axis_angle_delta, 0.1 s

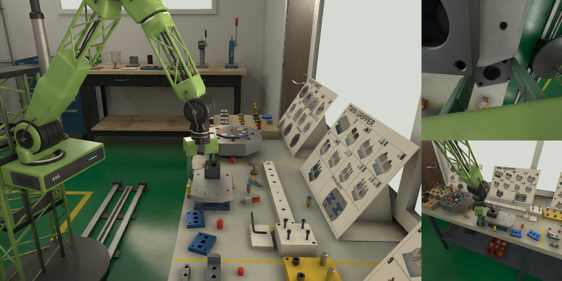R 745 53 26, 0 0 -100, -77 -64 0, 66. Camera 1154 -875 535, -35 87 -35, 93 37 0

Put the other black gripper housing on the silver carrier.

position: -0.5 0.4 0.5; gripper: 5.7
